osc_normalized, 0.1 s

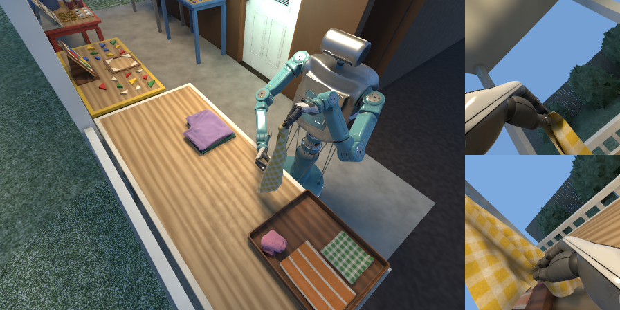R 596 133 982, 2 100 -1, 100 -2 0, 0, tips 15 41 126, 21 53 127, 4 48 126. L 602 153 1305, 78 0 -62, -62 0 -78, 0, tips 14 -41 125, 20 -51 126, 4 -49 125. Base. Camera 1225 578 1970, -41 -49 -77, -80 60 4

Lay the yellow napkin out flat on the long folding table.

[0.001, -0.050, 0.011, -0.028, -0.014, 0.000, 1.00, 0.000, 0.000, 0.000, 0.000, 0.000, 0.000, 0.000, 0.000, 0.000, 0.000, 0.000, 0.000, 0.000, 0.000, 0.000, 0.99, 0.000, 0.000, 0.000, 0.000, 0.000, 0.000, 0.000, 0.000, 0.000, 0.000, 0.000, 0.000]
